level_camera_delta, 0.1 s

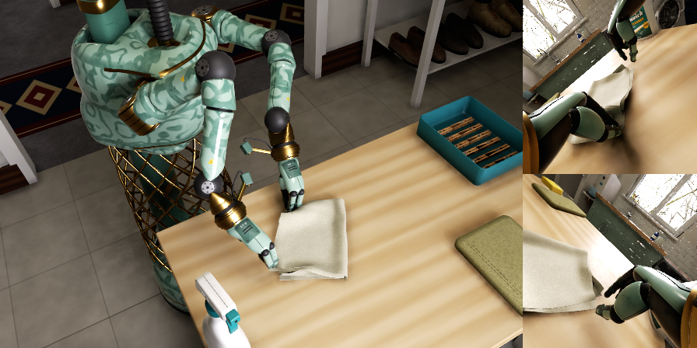R -36 807 510, 19 98 0, 62 -12 -77, 8, tips 13 25 104, 13 54 105, 5 37 62. L 14 833 664, -10 99 -13, -49 7 87, 0, tips 13 -32 105, 14 -43 105, 5 -38 53. Camera 1626, -4 73 68, 100 6 0

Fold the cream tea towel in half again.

R500493511498482494504t500498500i500502500m500500500 L500502499500500500500t502478490i504520490m500500500
